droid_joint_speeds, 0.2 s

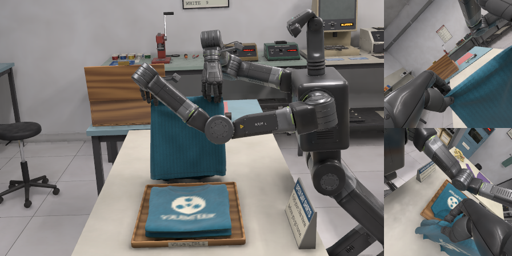R joints 102 19 -62 96 108 -95 -12, 374 3 344, 2 -21 -98, -10 97 -21, 3, tips 16 32 125, 21 50 126, 8 50 126, -13 49 122, -28 49 109. L joints 82 6 -17 52 81 -93 -48, 603 25 344, 5 -43 -90, -9 90 -43, 3, tips 16 -37 125, 20 -56 127, 3 -55 126, -13 -47 122, -28 -49 109. Torso joints 269. Base. Camera 260 1751 783, 12 -95 -30, -99 -11 -4

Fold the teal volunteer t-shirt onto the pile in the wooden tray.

[-0.04, -0.17, -0.09, -0.01, -0.12, 0.12, 0.08, 1.00, 0.000, 0.000, 0.000, 0.000, 0.000, 0.000, 0.000, 0.000, 0.000, 0.000, 0.000, 0.000, 0.000, 0.000, 0.000, -0.12, 0.22, -0.14, 0.14, 0.23, 0.03, -0.04, 1.00, 0.000, 0.000, 0.000, 0.000, 0.000, 0.000, 0.000, 0.000, 0.000, 0.000, 0.000, 0.000, 0.000, 0.000, 0.000, -0.002, 0.000, 0.000, 0.00]
